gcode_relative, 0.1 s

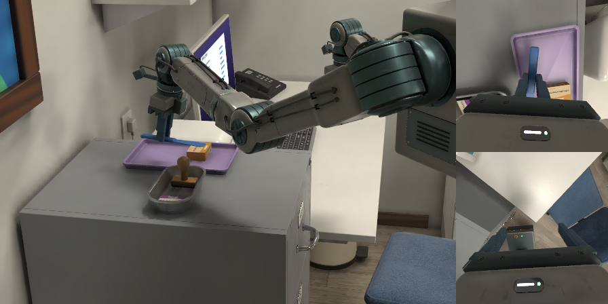R 724 -240 84, 0 0 -100, 0 -100 0, 110. L 827 271 87, 17 11 -98, 52 -85 -1, 17. Camera -790 1085 793, 78 -49 -39, -54 -84 -3

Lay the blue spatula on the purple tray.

T2 G91 G1 X0.0 Y-2.5 Z-6.9 A0.1 B-0.5 C3.4 S9.4
